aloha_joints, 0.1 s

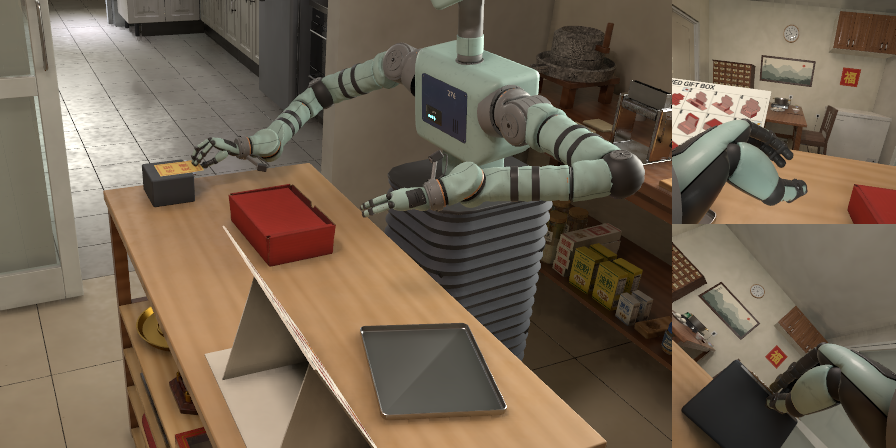R joints 32 61 -44 96 -34 -48 126, 623 -343 81, 82 -6 -58, 57 -4 82, 2, tips 13 30 105, 18 45 106, 3 45 106. L joints 2 90 -7 130 22 -25 137, 476 281 202, 44 -72 -53, -89 -39 -21, 27, tips 13 -19 105, 18 -59 105, 3 -59 105. Torso joints 246. Base. Camera 1242 1450 877, -45 -77 -46, -87 48 5
[0.036, 1.575, -0.121, 2.273, 0.389, -0.437, 2.382, 0.33, 0.013, -0.019, 0.105, 0.018, -0.059, 0.105, 0.003, -0.059, 0.105, 0.560, 1.060, -0.775, 1.669, -0.597, -0.846, 2.200, 0.03, 0.013, 0.030, 0.105, 0.018, 0.045, 0.106, 0.003, 0.045, 0.106, 0.246, 0.000, 0.000, 0.000]

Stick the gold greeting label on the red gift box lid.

[0.042, 1.575, -0.126, 2.271, 0.390, -0.437, 2.381, 0.33, 0.013, -0.019, 0.105, 0.018, -0.058, 0.105, 0.003, -0.059, 0.105, 0.573, 1.073, -0.769, 1.681, -0.560, -0.843, 2.173, 0.00, 0.013, 0.037, 0.103, 0.017, 0.040, 0.105, 0.003, 0.043, 0.105, 0.246, 0.000, 0.000, 0.000]
